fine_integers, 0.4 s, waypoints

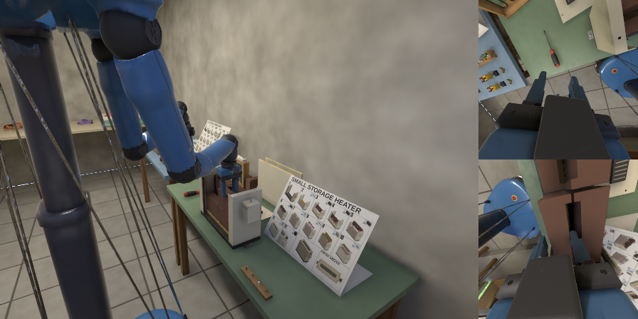R 450 65 218, 1 0 -100, 100 0 1, 47. L 414 436 333, 24 16 -96, -54 -80 -27, 47. Base. Camera -23 -804 708, 49 81 -32, 86 -51 0
44969,6548,21814,22206,22198,133,4717,41429,43647,33322,-27696,8716,-2638,4681,0,0,0

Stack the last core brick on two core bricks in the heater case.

45066,6405,26330,22297,22094,25,4681,49222,41476,30987,-29254,6741,-2462,5796,-27,-1,1
